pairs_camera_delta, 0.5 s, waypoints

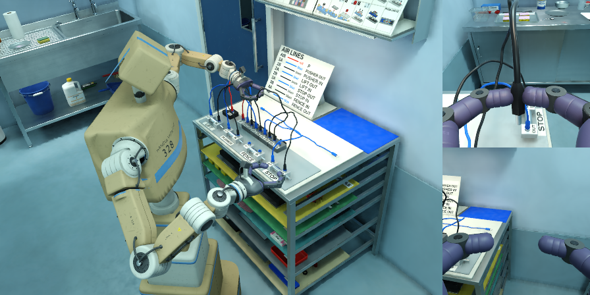R 165 66 1222, 75 -38 55, 66 38 -65, 40, tips 0 -29 131, 0 28 131. L 163 -214 1708, 57 63 -52, -82 40 -42, 6, tips 0 13 129, 0 -10 129. Base. Camera 1157, -10 -81 -58

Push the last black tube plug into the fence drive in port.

R: position x=-1 y=+0 z=-1 rotation rx=+0.0 ry=+0.0 rz=+0.0 index index_x=+0 index_y=+0 index_z=+0 | L: position x=+0 y=+0 z=-1 rotation rx=-0.1 ry=+0.1 rz=+0.0 grip=-6 thumb thumb_x=+0 thumb_y=-11 thumb_z=-6 index index_x=+0 index_y=+18 index_z=-13 | base forward=+93 left=-94 turn_left=+15.9
